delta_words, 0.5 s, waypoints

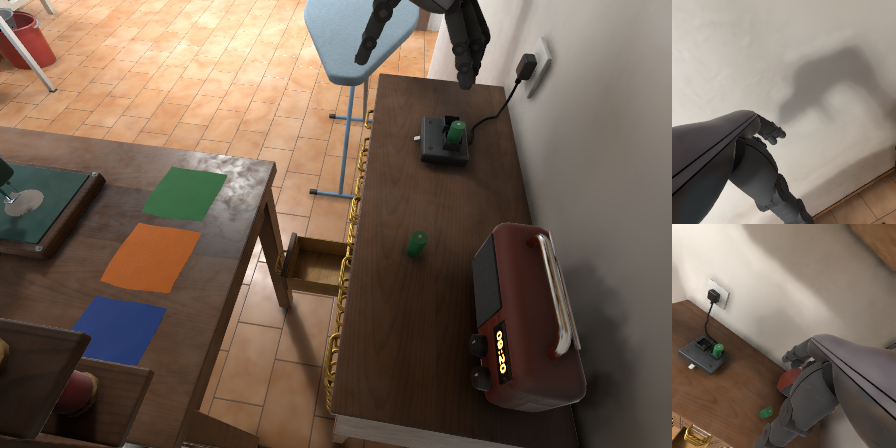R 94 218 385, 0 100 0, 99 0 -15, 96, tips 15 -12 123, 26 105 125, 5 106 125, -16 106 122, -40 102 103. L 336 215 1159, 0 100 0, -99 0 15, 96, tips 15 12 123, 26 -105 124, 5 -106 125, -16 -106 122, -40 -102 103. Base. Camera 1406, 2 82 57, 100 -2 0

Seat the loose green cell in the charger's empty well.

R right 20 down 77 near 36 tipaway 0 close 26t500518501i498483501m500482500r502482500l503486506 L away 1 B500500500
